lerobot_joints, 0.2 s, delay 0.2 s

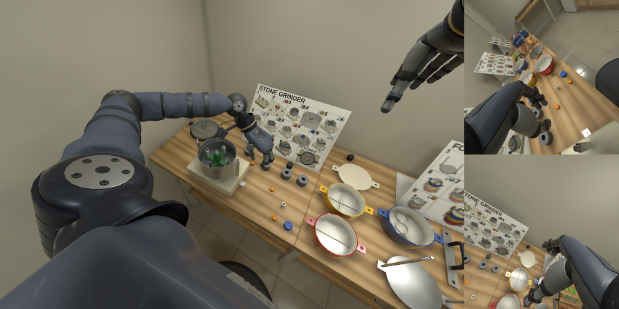R joints 105 15 -72 91 -111 101 -110, 550 2 516, 0 0 -100, 100 0 0, 96, tips 15 -12 123, 21 106 124, 4 106 125, -13 107 122, -28 104 102. L joints 59 64 -72 105 104 -57 -57, 464 222 191, 4 -2 -100, -8 100 -2, 26, tips 14 -27 125, 24 -67 126, 6 -68 125, -10 -40 66, -21 -39 60. Torso joints 804. Base. Head 40 52. Camera 108 48 709, 48 40 -78, 64 -77 0
{"right_j1.pos": 105.2, "right_j2.pos": 15.2, "right_j3.pos": -72.1, "right_j4.pos": 90.7, "right_j5.pos": -111.3, "right_j6.pos": 101.5, "right_j7.pos": -110.0, "right_grip.pos": 100, "right_thumb_x.pos": 14.9, "right_thumb_y.pos": -12.0, "right_thumb_z.pos": 123.1, "right_index_x.pos": 21.1, "right_index_y.pos": 105.7, "right_index_z.pos": 124.2, "right_middle_x.pos": 3.9, "right_middle_y.pos": 106.2, "right_middle_z.pos": 125.3, "right_ring_x.pos": -12.6, "right_ring_y.pos": 106.7, "right_ring_z.pos": 121.6, "right_little_x.pos": -28.2, "right_little_y.pos": 104.4, "right_little_z.pos": 102.2, "left_j1.pos": 59.2, "left_j2.pos": 63.7, "left_j3.pos": -72.4, "left_j4.pos": 104.6, "left_j5.pos": 104.5, "left_j6.pos": -57.0, "left_j7.pos": -56.8, "left_grip.pos": 27, "left_thumb_x.pos": 14.5, "left_thumb_y.pos": -26.6, "left_thumb_z.pos": 124.6, "left_index_x.pos": 23.9, "left_index_y.pos": -67.3, "left_index_z.pos": 125.6, "left_middle_x.pos": 5.9, "left_middle_y.pos": -67.7, "left_middle_z.pos": 125.2, "left_ring_x.pos": -10.1, "left_ring_y.pos": -40.4, "left_ring_z.pos": 66.2, "left_little_x.pos": -21.2, "left_little_y.pos": -38.7, "left_little_z.pos": 59.6, "t1.pos": 803.7, "forward.pos": 0.0, "left.pos": 0.0, "turn_left.pos": 0.0, "pan.pos": 40.0, "tilt.pos": 51.6}

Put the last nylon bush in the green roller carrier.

{"right_j1.pos": 105.3, "right_j2.pos": 15.2, "right_j3.pos": -72.0, "right_j4.pos": 90.7, "right_j5.pos": -111.2, "right_j6.pos": 101.5, "right_j7.pos": -110.1, "right_grip.pos": 100, "right_thumb_x.pos": 14.9, "right_thumb_y.pos": -11.9, "right_thumb_z.pos": 123.1, "right_index_x.pos": 21.1, "right_index_y.pos": 105.6, "right_index_z.pos": 124.3, "right_middle_x.pos": 3.9, "right_middle_y.pos": 106.2, "right_middle_z.pos": 125.3, "right_ring_x.pos": -12.6, "right_ring_y.pos": 106.7, "right_ring_z.pos": 121.6, "right_little_x.pos": -28.2, "right_little_y.pos": 104.3, "right_little_z.pos": 102.2, "left_j1.pos": 57.3, "left_j2.pos": 56.3, "left_j3.pos": -76.0, "left_j4.pos": 107.2, "left_j5.pos": 90.8, "left_j6.pos": -49.9, "left_j7.pos": -39.1, "left_grip.pos": 27, "left_thumb_x.pos": 14.6, "left_thumb_y.pos": -26.4, "left_thumb_z.pos": 124.6, "left_index_x.pos": 23.8, "left_index_y.pos": -67.7, "left_index_z.pos": 125.6, "left_middle_x.pos": 5.9, "left_middle_y.pos": -67.8, "left_middle_z.pos": 125.1, "left_ring_x.pos": -10.2, "left_ring_y.pos": -40.0, "left_ring_z.pos": 65.7, "left_little_x.pos": -21.0, "left_little_y.pos": -38.8, "left_little_z.pos": 59.4, "t1.pos": 803.5, "forward.pos": -0.1, "left.pos": 0.0, "turn_left.pos": 0.0, "pan.pos": 39.9, "tilt.pos": 51.6}
